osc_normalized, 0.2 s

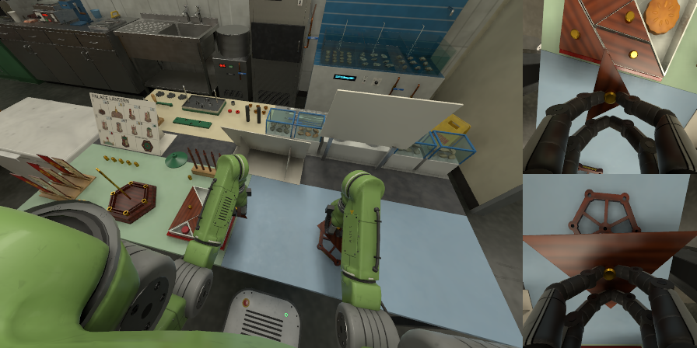R 413 -170 1020, 0 -1 -100, -100 -4 0, 8, tips 18 -12 145, 18 12 145, -18 6 145, -18 -3 146. L 413 180 1000, 0 0 -100, 97 25 0, 9, tips 19 12 145, 18 -13 145, -18 -5 145, -18 5 145. Base. Camera 105 18 1664, 59 15 -79, 24 -97 0

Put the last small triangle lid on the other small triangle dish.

[0.000, 0.003, 0.000, 0.000, 0.000, 0.000, 1.00, 0.000, 0.000, 0.000, 0.000, 0.000, 0.000, 0.000, 0.000, 0.000, 0.000, 0.000, 0.000, 0.000, 0.002, 0.000, 0.000, 0.000, 0.000, 1.00, 0.000, 0.000, 0.000, 0.000, 0.000, 0.000, 0.000, 0.000, 0.000, 0.000, 0.000, 0.000, -0.026, 0.352, -0.001]
